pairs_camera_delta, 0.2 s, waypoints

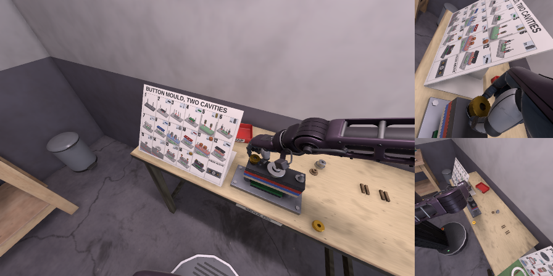R 157 68 501, 0 69 72, -62 -57 54, 16, tips 12 20 104, 12 59 105, 6 38 52, -8 36 47, -18 35 43. Base. Camera 561, 0 -69 -72

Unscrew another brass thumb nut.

position x=-1 y=+0 z=-2 rotation rx=-0.2 ry=+0.1 rz=+0.2 grip=+3 thumb thumb_x=+0 thumb_y=-3 thumb_z=+0 index index_x=+0 index_y=+3 index_z=+0 middle middle_x=+0 middle_y=+0 middle_z=+0 ring ring_x=+0 ring_y=-1 ring_z=+0 little little_x=+0 little_y=+0 little_z=+0 | base forward=+0 left=+0 turn_left=+0.0
